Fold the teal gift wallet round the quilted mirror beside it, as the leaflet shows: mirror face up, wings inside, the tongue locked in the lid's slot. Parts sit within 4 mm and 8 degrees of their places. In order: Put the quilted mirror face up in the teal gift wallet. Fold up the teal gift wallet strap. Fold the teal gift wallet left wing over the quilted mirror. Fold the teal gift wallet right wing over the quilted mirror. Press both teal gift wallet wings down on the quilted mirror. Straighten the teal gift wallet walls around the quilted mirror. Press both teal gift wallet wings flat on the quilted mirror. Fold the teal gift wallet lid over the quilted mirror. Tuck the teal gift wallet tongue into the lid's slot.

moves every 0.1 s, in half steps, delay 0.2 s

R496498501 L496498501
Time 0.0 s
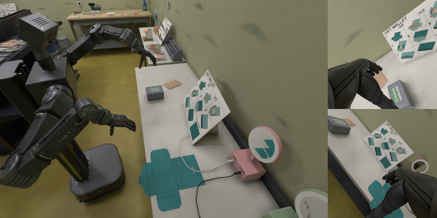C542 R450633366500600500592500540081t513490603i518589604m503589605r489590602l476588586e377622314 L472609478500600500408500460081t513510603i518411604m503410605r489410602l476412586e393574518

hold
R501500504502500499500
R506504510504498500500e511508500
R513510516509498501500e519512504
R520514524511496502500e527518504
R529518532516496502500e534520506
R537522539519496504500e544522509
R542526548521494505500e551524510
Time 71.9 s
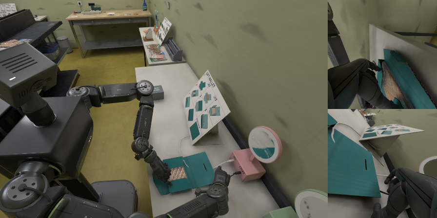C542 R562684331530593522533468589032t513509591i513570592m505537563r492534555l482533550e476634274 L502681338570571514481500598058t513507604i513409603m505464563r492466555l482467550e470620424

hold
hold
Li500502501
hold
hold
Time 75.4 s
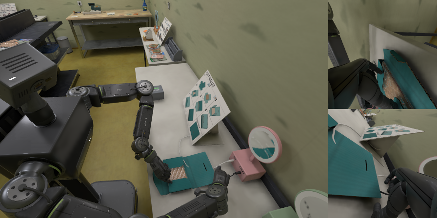C542 R561684331530593522533468589032t513509591i513570592m505537563r492534555l482533550e476634273 L502681338570571514481500598048t513503604i513421607m505464563r492466555l482467550e470620424

Li500499500
hold
Li500498499
Lt502500500i501498499
Li501497499
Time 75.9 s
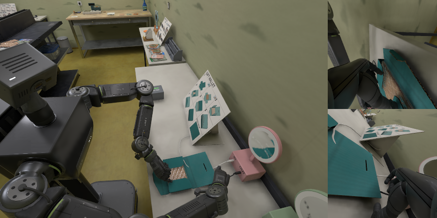C542 R561684331530593522533468589032t513509591i513570592m505537563r492534555l482533550e476634273 L502681339570571514481500598048t513503604i513422607m505464563r492466555l482467550e469620424

hold
Li500499500
Lt502501500
Li500501500
Li500502500
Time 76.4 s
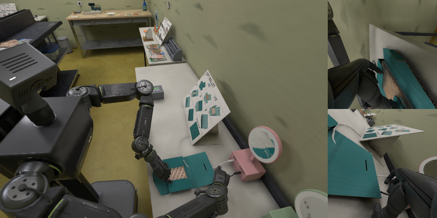C542 R561684331530593522533468589032t513509591i513570592m505537563r492534555l482533550e476634273 L502681339570571514481500598049t514503604i513419606m505464563r492466555l482467550e469620424

hold
Lt502500500i500502501
Li501502501
Li501503501
hold
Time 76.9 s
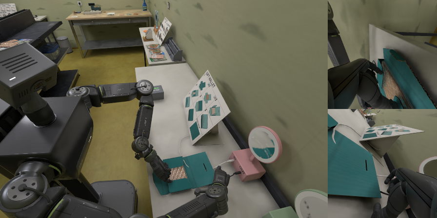C542 R561684331530593522533468589032t513509591i513570592m505537563r492534555l482533550e476634273 L502681339570571514481500598048t514503604i513421606m505464563r492466555l482467550e469620424

Li500501500
hold
hold
Li500499500
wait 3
Li500499500
